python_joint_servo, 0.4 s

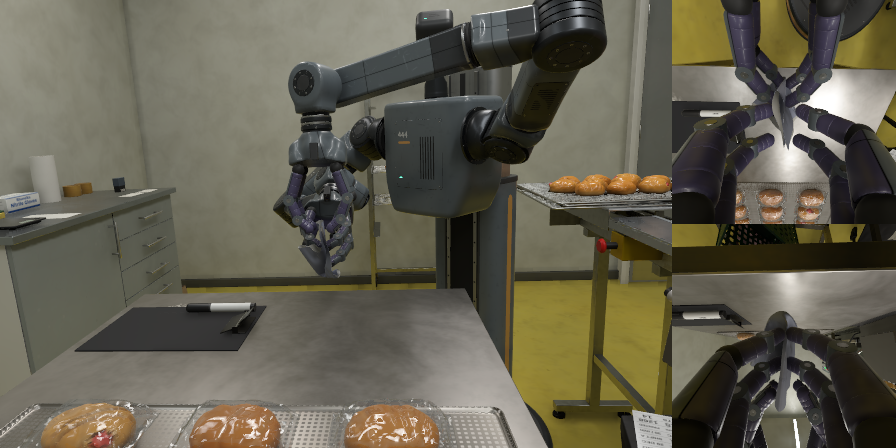R joints 31 47 -65 143 8 -55 -45, 515 83 943, 63 63 -45, -71 71 0, 0, tips 22 -6 177, 22 12 178, -22 9 177, -22 -9 177. L joints -49 137 65 122 113 -83 26, 539 109 1008, 7 7 -99, -70 71 0, 26, tips 22 23 175, 22 -22 175, -22 -22 175, -22 22 175. Torso joints 542. Camera 1078 826 1192, -61 -76 -20, -77 63 -5
right.servo_j([0.536, 0.828, -1.138, 2.504, 0.147, -0.954, -0.787])
right.gripper.move(0.000)
right.move_thumb(0.022, -0.006, 0.177)
right.move_index(0.022, 0.012, 0.178)
right.move_middle(-0.022, 0.009, 0.177)
right.move_ring(-0.022, -0.009, 0.177)
left.servo_j([-0.849, 2.391, 1.140, 2.134, 1.966, -1.440, 0.447])
left.gripper.move(0.026)
left.move_thumb(0.022, 0.023, 0.175)
left.move_index(0.022, -0.022, 0.175)
left.move_middle(-0.022, -0.022, 0.175)
left.move_ring(-0.022, 0.022, 0.175)
torso.move(0.542)

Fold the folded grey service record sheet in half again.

right.servo_j([0.536, 0.825, -1.141, 2.503, 0.143, -0.956, -0.786])
right.move_thumb(0.022, 0.004, 0.172)
right.move_index(0.022, -0.006, 0.170)
right.move_middle(-0.022, -0.008, 0.169)
right.move_ring(-0.022, 0.008, 0.170)
left.servo_j([-0.856, 2.388, 1.126, 2.144, 1.948, -1.422, 0.450])
left.gripper.move(0.015)
left.move_thumb(0.022, 0.018, 0.175)
left.move_index(0.022, -0.017, 0.175)
left.move_middle(-0.022, -0.016, 0.175)
left.move_ring(-0.022, 0.016, 0.175)
